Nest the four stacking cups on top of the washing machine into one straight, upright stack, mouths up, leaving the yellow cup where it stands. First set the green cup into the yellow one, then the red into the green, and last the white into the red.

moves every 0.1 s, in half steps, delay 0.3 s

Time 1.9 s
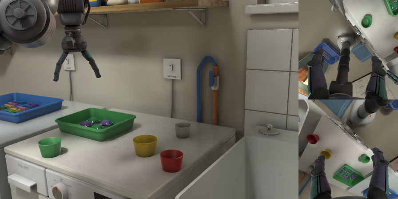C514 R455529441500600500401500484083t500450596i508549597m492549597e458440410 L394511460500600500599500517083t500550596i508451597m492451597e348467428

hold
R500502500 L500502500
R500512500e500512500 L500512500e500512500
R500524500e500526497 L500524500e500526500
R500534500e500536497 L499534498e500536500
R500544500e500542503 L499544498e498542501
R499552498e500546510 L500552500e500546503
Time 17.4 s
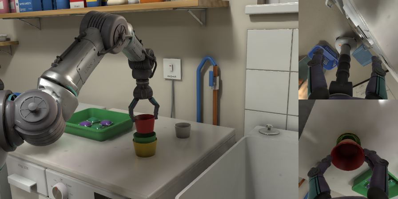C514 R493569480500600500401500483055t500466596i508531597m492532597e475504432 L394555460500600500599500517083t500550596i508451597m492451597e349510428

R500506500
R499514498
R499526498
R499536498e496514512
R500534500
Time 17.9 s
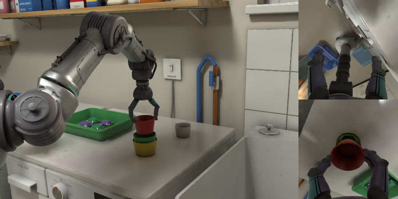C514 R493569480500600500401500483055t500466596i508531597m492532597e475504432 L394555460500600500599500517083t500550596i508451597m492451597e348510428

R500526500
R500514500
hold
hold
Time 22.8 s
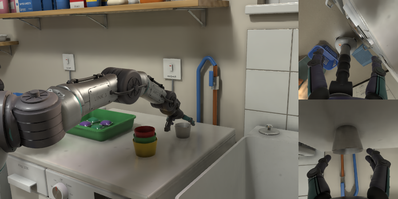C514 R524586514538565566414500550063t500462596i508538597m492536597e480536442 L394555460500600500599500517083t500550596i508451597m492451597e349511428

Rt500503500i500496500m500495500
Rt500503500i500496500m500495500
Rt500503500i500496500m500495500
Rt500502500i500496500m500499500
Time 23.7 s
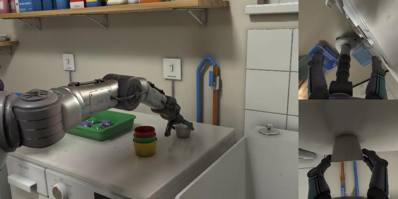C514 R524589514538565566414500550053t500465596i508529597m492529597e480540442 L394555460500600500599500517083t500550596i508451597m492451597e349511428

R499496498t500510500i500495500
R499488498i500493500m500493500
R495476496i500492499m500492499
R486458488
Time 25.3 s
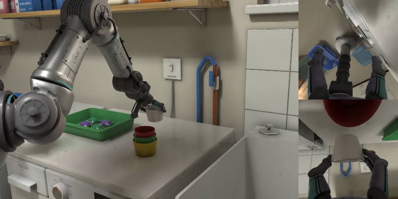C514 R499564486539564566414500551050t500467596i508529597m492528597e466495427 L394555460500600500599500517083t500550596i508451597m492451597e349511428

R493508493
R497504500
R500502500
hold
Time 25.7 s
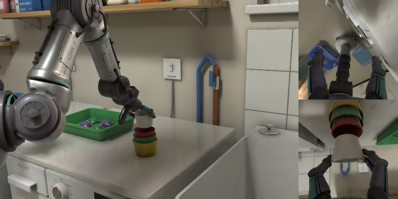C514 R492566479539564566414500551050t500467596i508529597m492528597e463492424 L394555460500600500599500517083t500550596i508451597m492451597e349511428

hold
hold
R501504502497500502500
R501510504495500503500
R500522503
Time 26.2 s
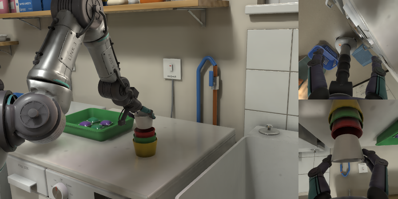C514 R492567479539564566414500551050t500467596i508529597m492528597e463492424 L394555460500600500599500517083t500550596i508451597m492451597e349511428

R500530500498500501500
R502528499
R500520500
R499512498
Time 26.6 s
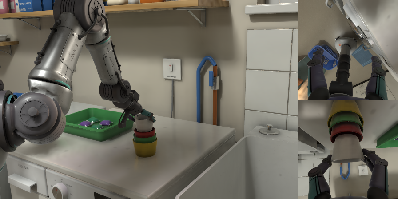C514 R492569480538566565414500551050t500467596i508529597m492528597e463493426 L394555460500600500599500517083t500550596i508451597m492451597e349511428

hold
hold
hold
R500500500t500504500i500497500m500497500
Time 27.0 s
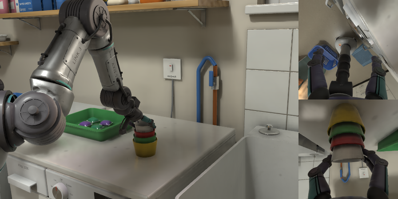C514 R492574480537567564414500551050t500467596i508529597m492528597e465496429 L394555460500600500599500517083t500550596i508451597m492451597e349511428

R500502500t500499500i500499500m500499500
Ri500501500m500501500
hold
Rt500499500i500502500m500502500
Ri500502500
Rt500495500i500505500m500505500
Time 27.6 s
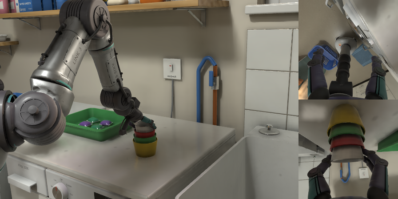C514 R492575480537567564414500551052t500465596i508529597m492529597e465496429 L394555460500600500599500517083t500550596i508451597m492451597e349511428

Rt500493500i500509500m500509500
Rt500493500i500510500m500510500
Rt500496500
R500498500
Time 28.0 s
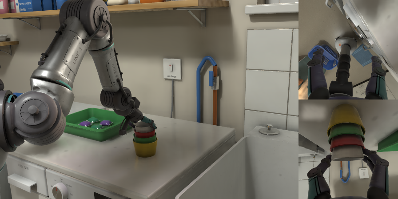C514 R492575480537567564414500551056t500464596i508531597m492531597e465496429 L394555460500600500599500517083t500550596i508451597m492451597e349511428

R500486500
R500468500
R497450495
R490440490
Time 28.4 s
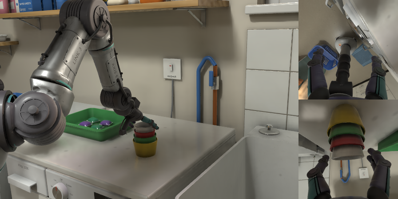C514 R492575480537567564414500551071t500458596i508541597m492540597e465496429 L394555460500600500599500517083t500550596i508451597m492451597e349511428

R481434479
R469432470
R468436469
R474444474
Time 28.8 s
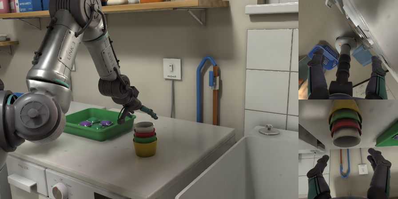C514 R491565479537567564414500551072t500458596i508541597m492541597e461490423 L394555460500600500599500517083t500550596i508451597m492451597e349511428

R484458484
R493474493
R499486498
hold
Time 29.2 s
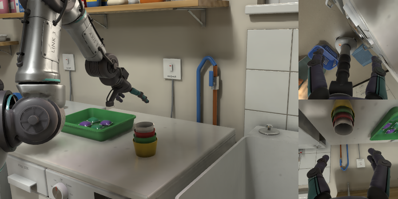C514 R485551472537567564414500551072t500458596i508541597m492541597e451483411 L394555460500600500599500517083t500550596i508451597m492451597e349511428

hold
hold
hold
hold
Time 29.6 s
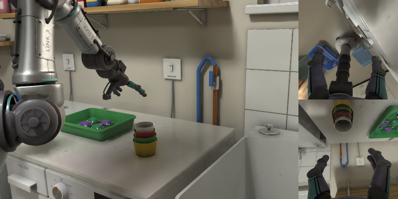C514 R485548472537567564414500551072t500458596i508541597m492541597e448482407 L394555460500600500599500517083t500550596i508451597m492451597e349511428

hold
hold
hold
hold
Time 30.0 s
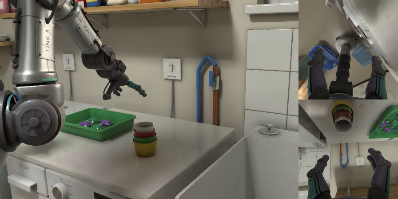C514 R485548472537567564414500551072t500458596i508541597m492541597e449482408 L394555460500600500599500517083t500550596i508451597m492451597e349511428

hold
hold
hold
hold
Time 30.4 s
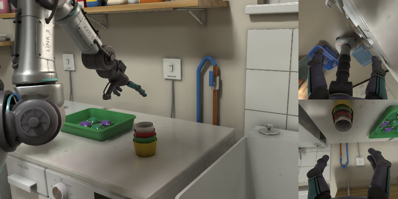C514 R485548472537567564414500551072t500458596i508541597m492541597e449482408 L394555460500600500599500517083t500550596i508451597m492451597e349511428

done
